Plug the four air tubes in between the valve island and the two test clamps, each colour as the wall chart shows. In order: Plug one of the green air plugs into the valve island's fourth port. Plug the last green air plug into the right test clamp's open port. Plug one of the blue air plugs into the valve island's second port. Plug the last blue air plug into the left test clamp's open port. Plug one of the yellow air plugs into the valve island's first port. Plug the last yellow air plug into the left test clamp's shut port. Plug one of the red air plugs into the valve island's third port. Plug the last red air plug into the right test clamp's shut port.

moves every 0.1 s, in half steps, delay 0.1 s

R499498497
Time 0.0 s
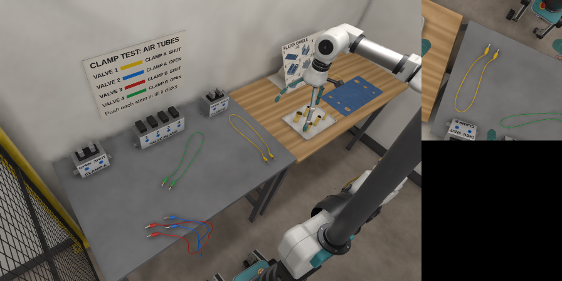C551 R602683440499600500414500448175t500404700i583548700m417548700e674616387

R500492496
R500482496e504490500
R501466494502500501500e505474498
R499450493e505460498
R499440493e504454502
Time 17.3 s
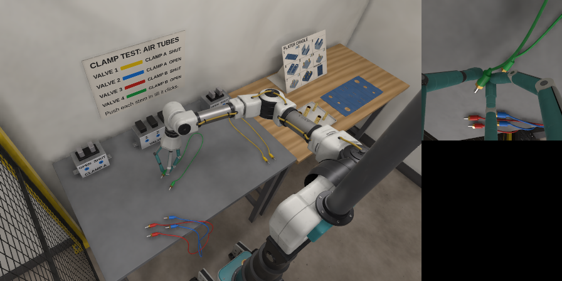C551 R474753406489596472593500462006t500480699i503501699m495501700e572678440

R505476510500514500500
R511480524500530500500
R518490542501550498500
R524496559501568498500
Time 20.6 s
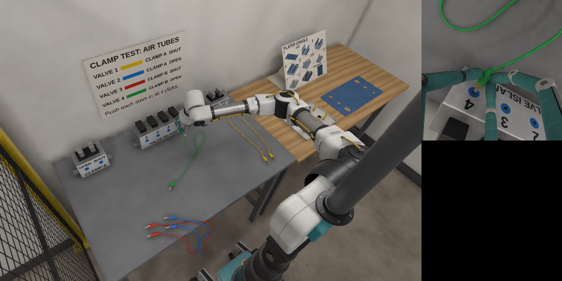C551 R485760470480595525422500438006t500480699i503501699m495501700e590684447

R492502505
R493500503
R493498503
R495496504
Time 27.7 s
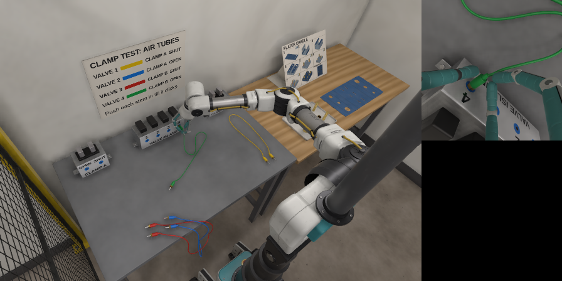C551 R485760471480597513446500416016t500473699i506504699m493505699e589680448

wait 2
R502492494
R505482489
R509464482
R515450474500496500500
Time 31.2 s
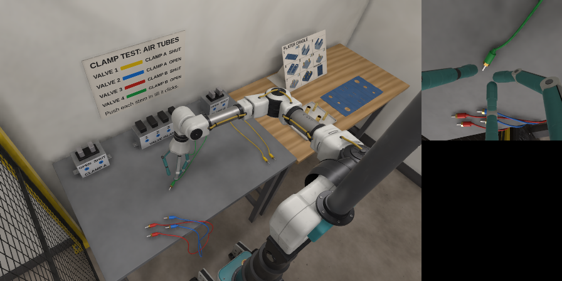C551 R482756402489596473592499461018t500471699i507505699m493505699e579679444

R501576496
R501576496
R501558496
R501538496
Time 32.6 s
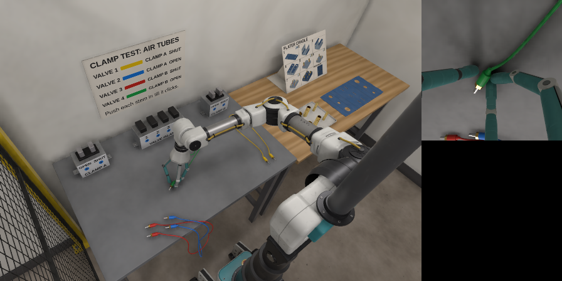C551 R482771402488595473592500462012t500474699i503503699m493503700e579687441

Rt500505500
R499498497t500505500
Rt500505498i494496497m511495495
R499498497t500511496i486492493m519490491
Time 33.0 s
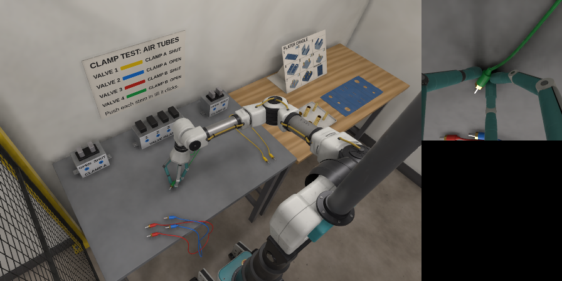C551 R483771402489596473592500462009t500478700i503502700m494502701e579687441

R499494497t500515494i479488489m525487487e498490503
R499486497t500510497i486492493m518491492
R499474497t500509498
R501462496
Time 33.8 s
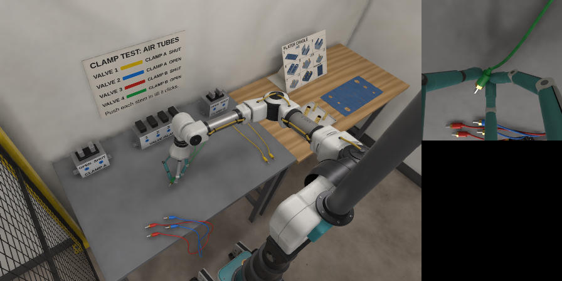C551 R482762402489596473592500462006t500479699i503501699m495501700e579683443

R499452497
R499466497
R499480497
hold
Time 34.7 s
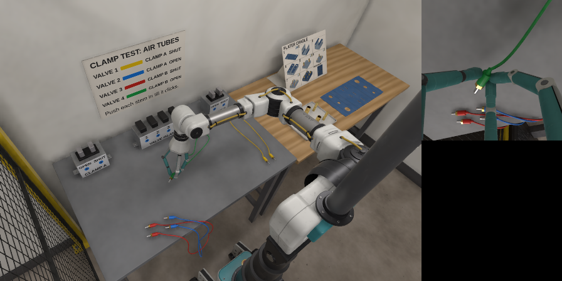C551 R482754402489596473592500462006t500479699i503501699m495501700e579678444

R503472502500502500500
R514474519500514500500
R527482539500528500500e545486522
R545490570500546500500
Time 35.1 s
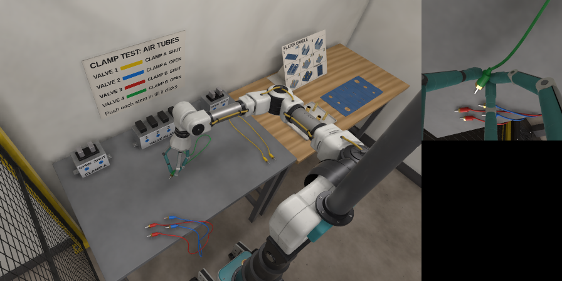C551 R484750404488596473591500458006t500479699i503501699m495501700e580676445

R559496593501560498500
R569502607501570498500
R572504609501576498500
R571504611501576498500
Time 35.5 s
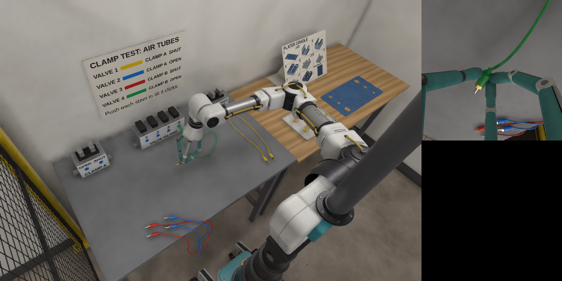C551 R493750421480596480570499429006t500479699i503501699m495501700e595675450

R571502611501576498500t500511497i484491493m520490491
R571502611501576498500t500513496i482490491m522489489e596496510
R571502611503576499500t500511497i484491493m519490491e589496506
R570502610503578499500t500509497i486493493m517492492e587496502
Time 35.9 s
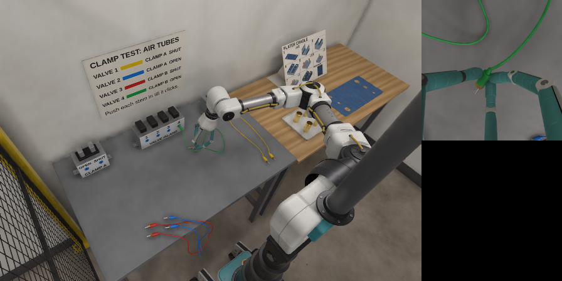C551 R505750441473596491531499405006t500480699i503501699m496501700e613676453

R570502610503576499500e575500499
R570504610501576498500e567502496
R568504611501576498500e558502495
R567504610501578498500e548498496
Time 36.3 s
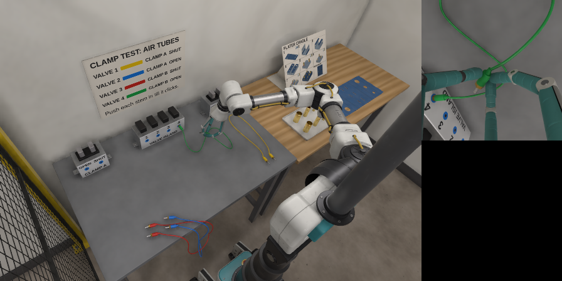C551 R517751461473596504486500401006t500479698i503501699m496501700e627675453

R564502611501578498500
R563502612501576498500
R561504611501574498500
R548510605503564499500
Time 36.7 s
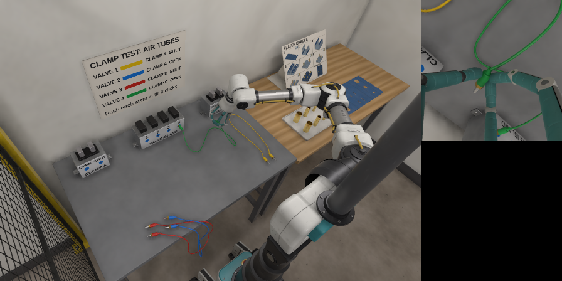C551 R529752482478596515443500418006t500479698i503501699m496501700e634675453

R530518593503552499500
R504526574503532499500
R487528556500516500500
R483524534500506500500
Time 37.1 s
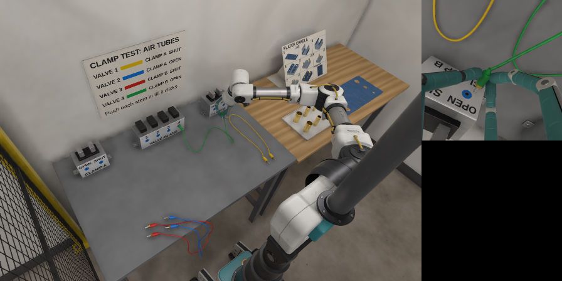C551 R534756498484596521422501437006t500479698i503501699m496501700e632677453

R486514517
R494506506
hold
hold
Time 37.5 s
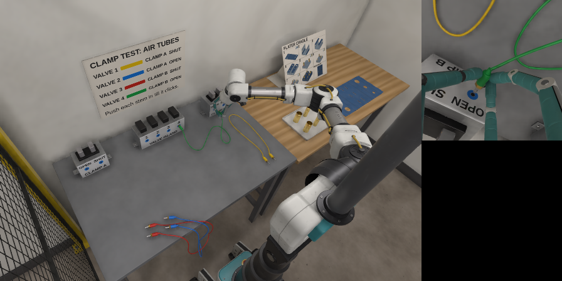C551 R532759502484596521421500439006t500479698i503501699m496501700e628678453

R499496497502500501500
hold
hold
hold
hold
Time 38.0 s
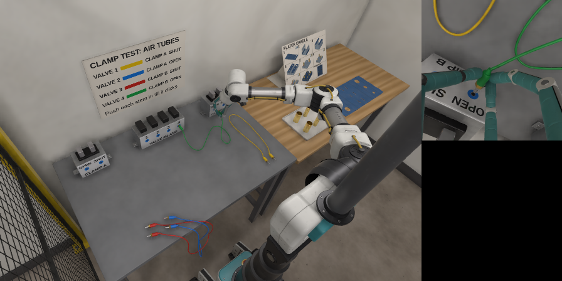C551 R532759502484596522421500439006t500479698i503501699m496501700e628679453

R496500499502500501500
R493504503503500502500
R492504505
R492502505
R493500503
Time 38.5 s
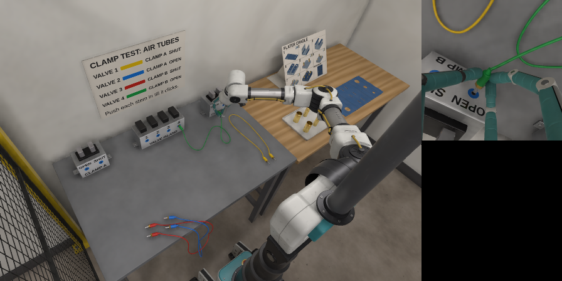C551 R531760503483596523421500439006t500479698i503501699m496501700e628679453

R494502501
R495502504
R494502506
R494500506
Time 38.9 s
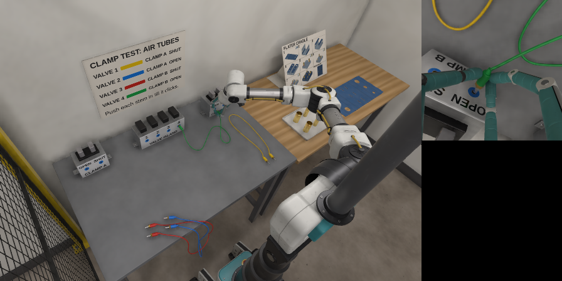C551 R530761504483596523421500439006t500479698i503501699m496501700e626680453

R495498504
R496496502
R496494502i485493494
hold
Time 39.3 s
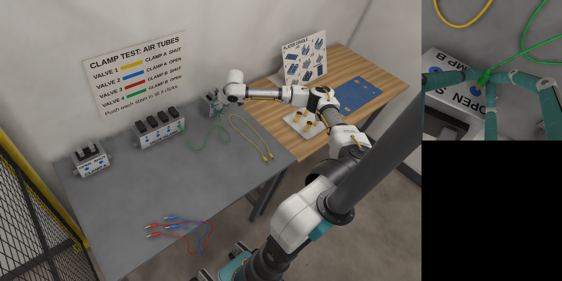C551 R529761505483596523421500439006t500479698i503501699m496501700e625680453

Rt500510497i484492493m518491491
Rt500512497i482491492m520490490
Rt500513496i480490490m522489489
R497496498502498501500t500514496i479489490m523488489
hold
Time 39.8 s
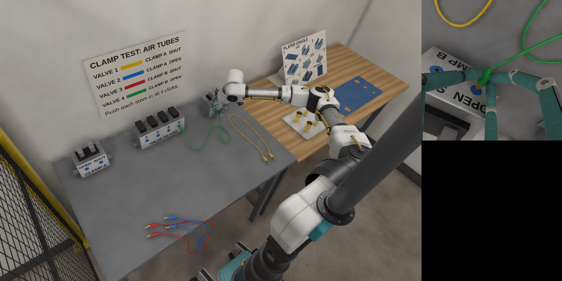C551 R529761506483596523421500439006t500480698i504501699m496501700e625680453

hold
R497498501
R496496502
R492496505
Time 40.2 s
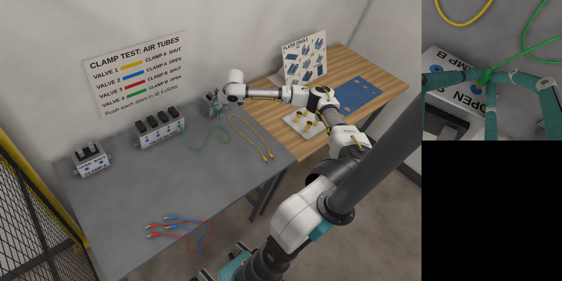C551 R529761506482596523421501438006t500480698i504501699m496501700e625680453

R491496506
hold
hold
hold
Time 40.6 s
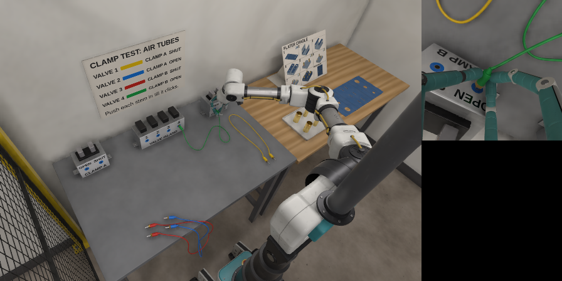C551 R528761507482596523421500438006t500480698i504501699m496501700e624680453

Rt500494500i504504501m496504500
hold
R497496501t500495499
Rt500495500m495503500
Rt500498500
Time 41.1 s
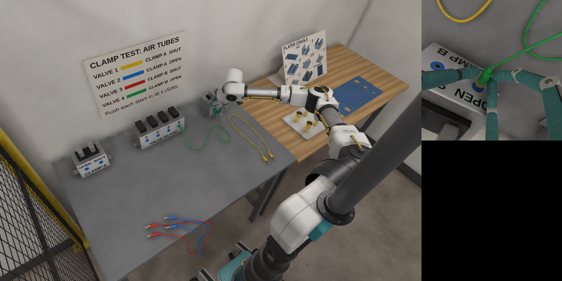C551 R528761507482596523421500438013t500474698i508504700m497503699e624680453

Rt500500501m493502501
Rm491502502
Rt500501500m489502503
Rm488502504
Rm488502503
Rm488502503
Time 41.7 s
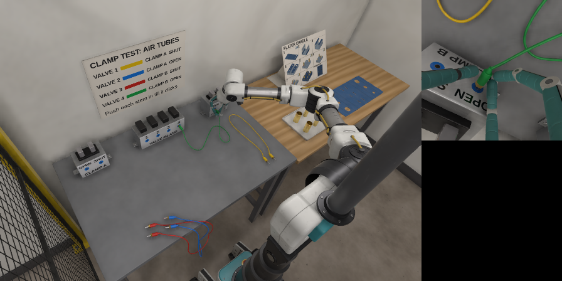C551 R528761507482596523422500438015t500473698i508505700m495503699e624680453

hold
Rm489501502
Rt500499502i497498500m502499500
R501496496498488499500t500502502i495497500m504498500
R505496492496476495500t500503501i495497500e507488500
R511496486496466495500t500506500m502499500e511486502
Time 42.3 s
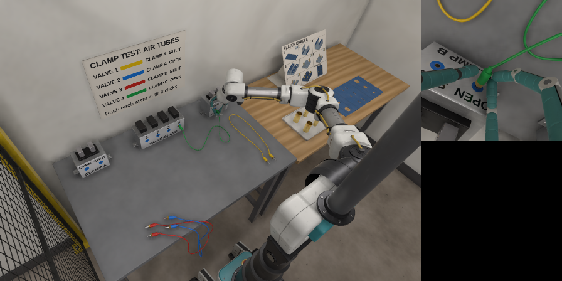C551 R528761507481595523423500437013t500473700i507503700m496502700e624680453

R514494483496462495500t500506500
R514496483496464495500t500506500
R513498484496468495500t500503499i493496497m507497498
R509498489497478498500t500509497i485492494m515493494
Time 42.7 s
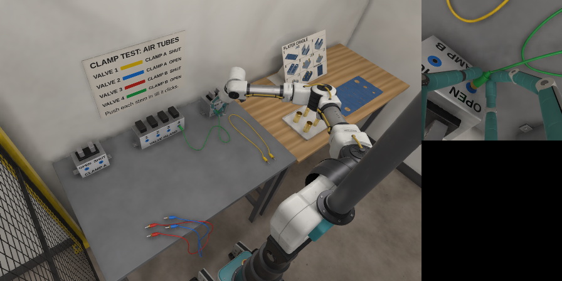C551 R530760505480596517438501422009t500479700i505502701m495502700e626678453

R509500494497488498500t500515495i480489491m521490491
R507500497t500515495i480489490m522490490
R502500501t500508498i485492493m519494493
R498500503t500505499i488494495m516496494
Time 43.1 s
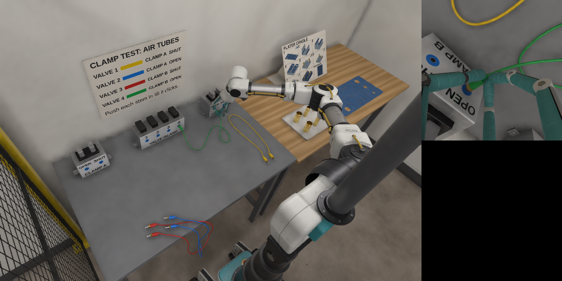C551 R531761504480597513446500416003t500484698i502500700m495498700e627677453

R496498507t500503500i491495496m513497496
R493496507t500503499i489494495m514496495
R492496509
R489494510t500503499
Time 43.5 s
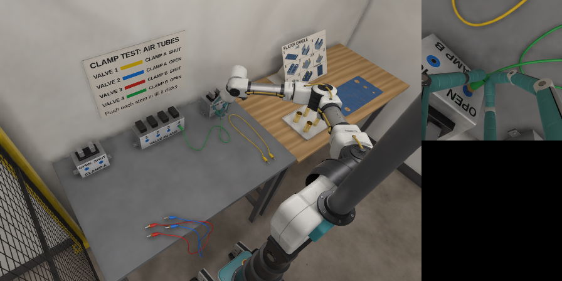C551 R531761504480597513446500416003t500484698i503501700m495500701e626677453

R488494511
R485492512t500503499i487493494m514494494
R482492512503498502500t500504499i485492493m515493493
R482490512t500505499i484491493m516492493
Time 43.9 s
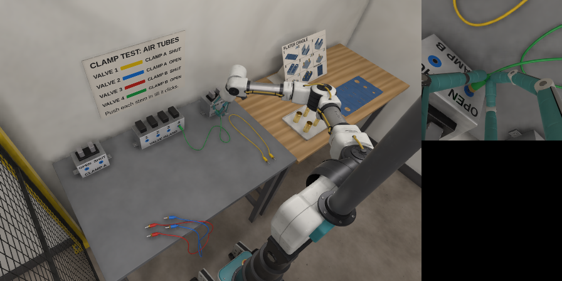C551 R531761505481597512445500416002t500485697i504502701m496501700e625677453

Rt500506499i482490492m518491492
R488492507t500508498i481489491m519491491
R488492507t500509497i480488490m521490490
Ri479488490
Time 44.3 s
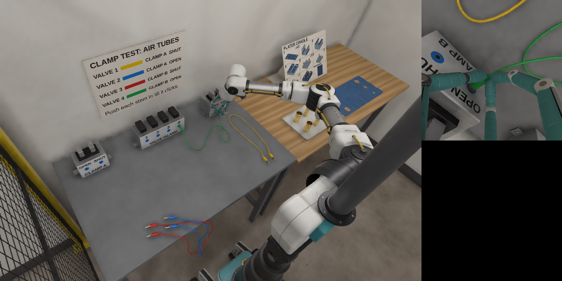C551 R530760506481597513446500416002t500485698i503502701m496500700e624677453

R490492505t500509497
R496492499
R500494493
R501494491
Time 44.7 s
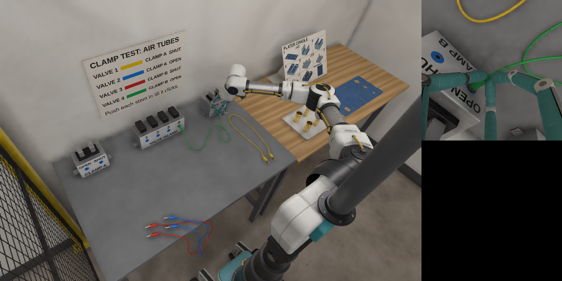C551 R530760506481597513446500416002t500485697i503502701m496500700e624677453

Rm522490490
hold
hold
Rt500495500i503502499m498505499
Rt500496499
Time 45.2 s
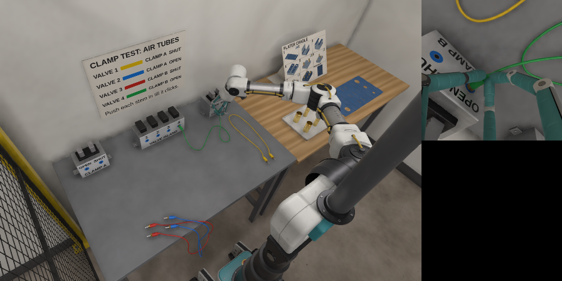C551 R530760505480597514446500416002t500484698i503501700m496498700e626677453

Ri503502499
Rt500495500i503502500m499503500
Rt500493501
hold
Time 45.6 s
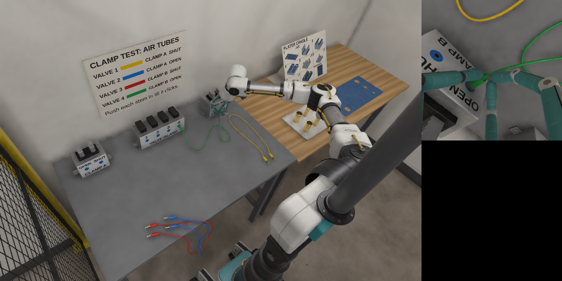C551 R530760505480597514446500416011t500479697i506503699m493503699e626677453

Rt500496502
Rt500497502
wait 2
R503492495
R505482492
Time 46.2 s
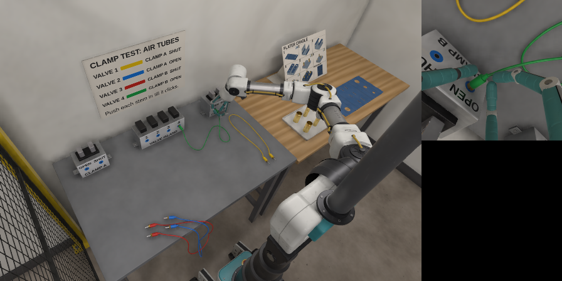C551 R530760505480597514446500416017t500471700i506504699m492504700e626677453

R511464483
R512450474
R508448458500498500500
R499458442500494500500
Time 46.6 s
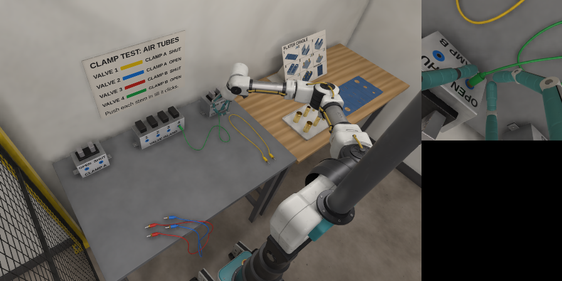C551 R532755503480597514446501416018t500471700i507505699m492504700e629675453

R487476418500490500500e516486501
R472490396500486500500e510496499
R464498379500482500500e503502499
R461502370500480500500
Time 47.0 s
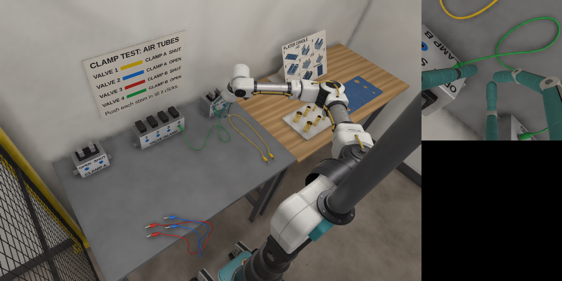C551 R530750491479597513450501413018t500471700i507505699m492504700e632673453

R460502367499480502500
R460502367499480502500
R460502367499482502500
R460502367500482500500
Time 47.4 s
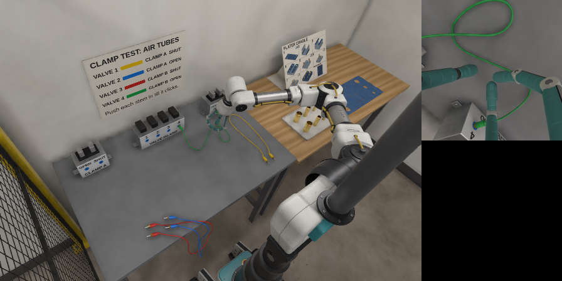C551 R523751469477597511461501408018t500471700i507505699m492504700e631675453

R460502367500480500500e464512500
R460502367499480502500e457510501
R460502367499480502500
R458502366499480502500
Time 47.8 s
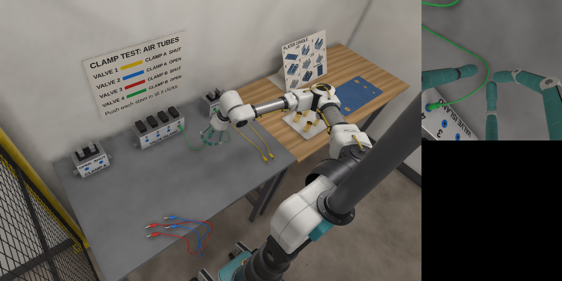C551 R517752446475597508471501404018t500471700i507505699m492504700e624677453

R457502367500480500500
R457504367500482500500
R459504368499482502500
R460504367499480502500
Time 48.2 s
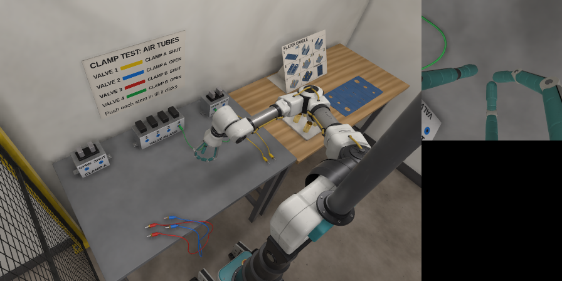C551 R509752423474596505483501402018t500471700i507505699m492504700e612681452

R460502367499480502500
R459502368499480502500
R461502370499480502500
R463502369499480502500
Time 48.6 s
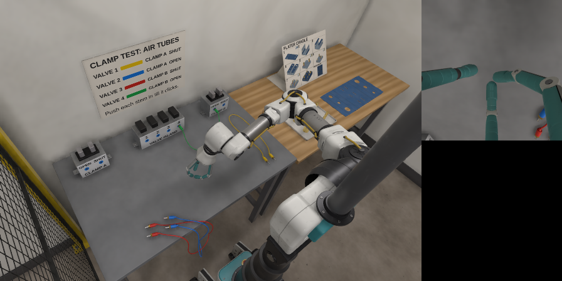C551 R502753401473596502494500400018t500471700i507505699m492504700e597685449

R463500369502482501500
R461500370501482503500
R459502368499482502500e405510448
R460504371499480502500
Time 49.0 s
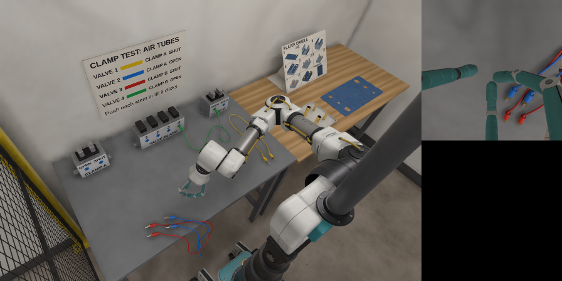C551 R496754378472596499505501400018t500471700i507505699m492504700e581688442

R461504377499482502500
R466502387499484502500
R475502417500488500500
R484500447
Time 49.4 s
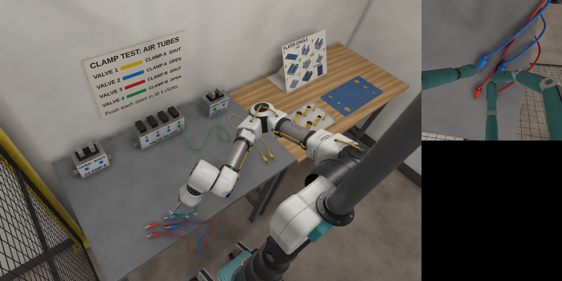C551 R489755357472596496516500401018t500471700i507505699m492504700e565690431

R492500476500496500500
R498498489499498502500
hold
hold
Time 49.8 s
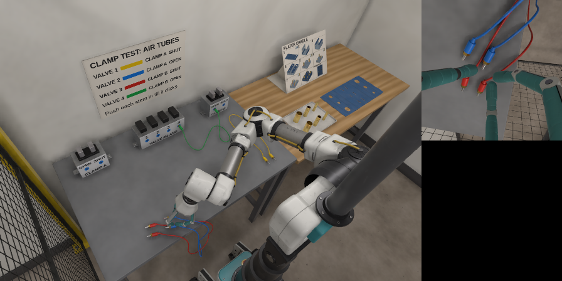C551 R487755350472596495520500402018t500471700i507505699m492504700e560690428

hold
R501506498500496500500
R502516501500494500500
R503538502500492500500
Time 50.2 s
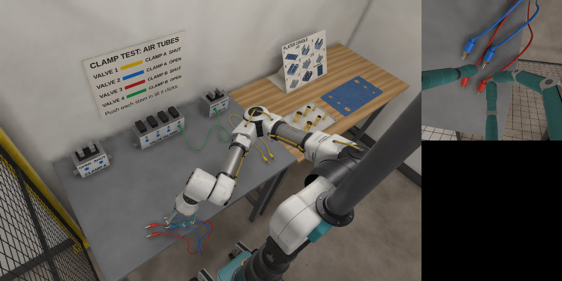C551 R487755350472596494520500402018t500471700i507505699m492504700e561690428

R502558504500492500500
R503574502500494500500
R500574500
R502558497
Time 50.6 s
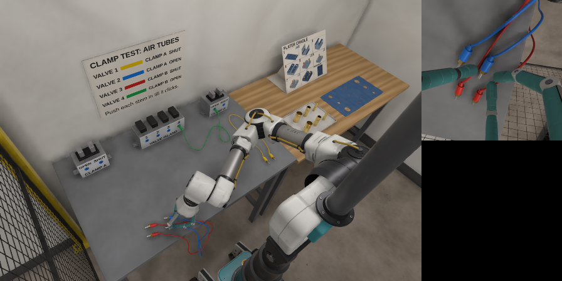C551 R487764351472596493525500403018t500471700i507505699m492504700e563694428

R499538497
hold
hold
Ri504501502
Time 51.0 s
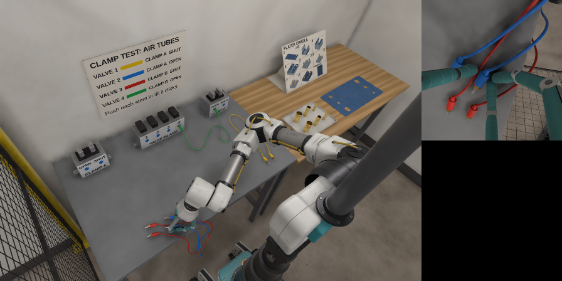C551 R488771351472596492525500403016t500471700i505504699m492504700e565698427

Rt500499500i506501502
Ri507500502
Rt500503500i500499501m503499500
Rt500505500i498498501m505498500
Rm504497500
Rt500505500i498498501m505497500
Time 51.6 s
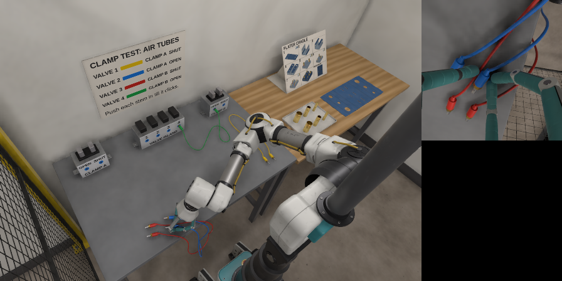C551 R488771351472596493525500403012t500475699i504503699m494503700e565698427

R499502497t500505500i497498501m507497499
R499500497t500505500
Rt500501500i499500500m505499498
R498500499t500507498i491495496m513494494
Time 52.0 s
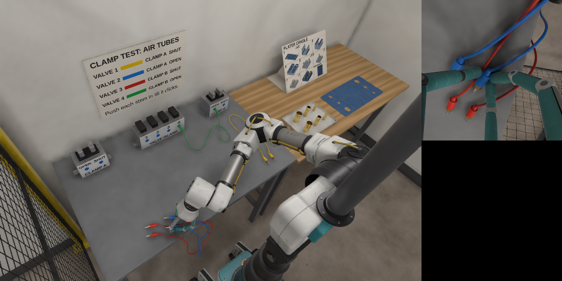C551 R488771351472596493525500403009t500478700i503502700m494502701e565698427

Rt500514495i484491492m521489490
R499494497t500518494i478488489m526486487
R499488497t500514495i481490491m523488489
R499474497t500511497i485491493m519490491
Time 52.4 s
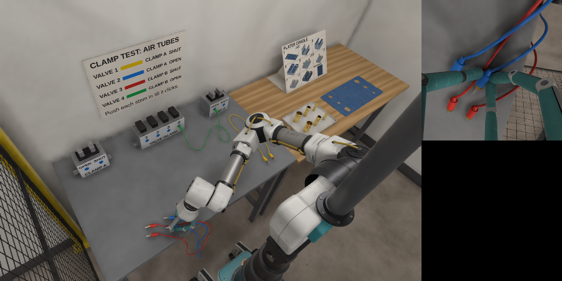C551 R488771351472596493525500403006t500480699i503501699m496501701e564698427

R499464497
R499450497
R499442497
R498438496
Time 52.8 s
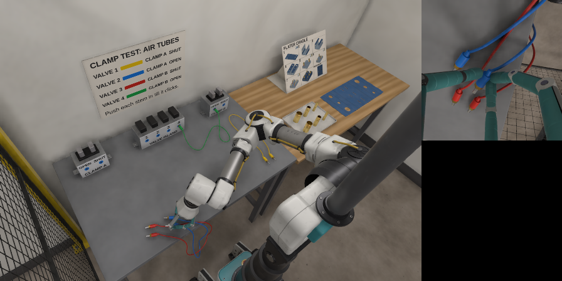C551 R487765351472596493525500403006t500480699i503501699m496501701e564695428

R501442496
R501454496
R499466497
R499480497
